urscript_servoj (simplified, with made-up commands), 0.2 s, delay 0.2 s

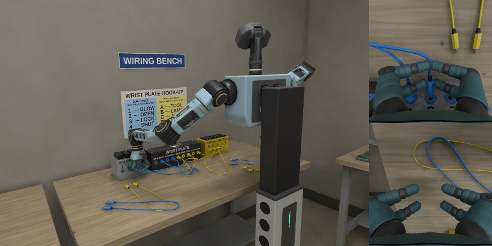R joints -5 112 -43 132 78 -44 -52, 242 -390 113, -8 0 -100, 0 100 0, 34, tips 19 -25 110, 19 25 109, -19 26 110, -19 -25 109. L joints 30 42 -25 62 48 -89 -93, 474 440 39, -11 0 -99, 1 100 0, 0, tips 19 6 110, 19 -7 109, -19 -13 108, -19 12 107. Torso joints 860. Base. Camera -766 962 574, 82 -55 -19, -56 -83 -3
right: servoj([-0.0861, 1.9537, -0.7462, 2.3052, 1.3608, -0.7638, -0.9025])
right: rq_move(177)
right: set_thumb([0.019, -0.025, 0.110])
right: set_index([0.019, 0.025, 0.109])
right: set_middle([-0.019, 0.026, 0.110])
right: set_ring([-0.019, -0.025, 0.109])
left: servoj([0.5170, 0.7289, -0.4369, 1.0814, 0.8316, -1.5489, -1.6150])
left: rq_move(255)
left: set_thumb([0.019, 0.006, 0.110])
left: set_index([0.019, -0.007, 0.109])
left: set_middle([-0.019, -0.013, 0.108])
left: set_ring([-0.019, 0.012, 0.107])
set_torso([0.860])
set_base([0.000, 0.000, 0.0000])

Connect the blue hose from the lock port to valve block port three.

right: servoj([-0.0882, 1.9449, -0.7372, 2.2988, 1.3650, -0.7744, -0.9065])
right: set_thumb([0.019, -0.026, 0.110])
right: set_index([0.019, 0.026, 0.110])
right: set_ring([-0.019, -0.026, 0.109])
left: servoj([0.6122, 0.6751, -0.4710, 0.9563, 0.7964, -1.5333, -1.6564])
left: set_thumb([0.019, -0.003, 0.102])
left: set_index([0.019, 0.006, 0.098])
left: set_middle([-0.019, -0.001, 0.099])
left: set_ring([-0.019, 0.001, 0.100])
set_base([0.000, 0.000, 0.0003])
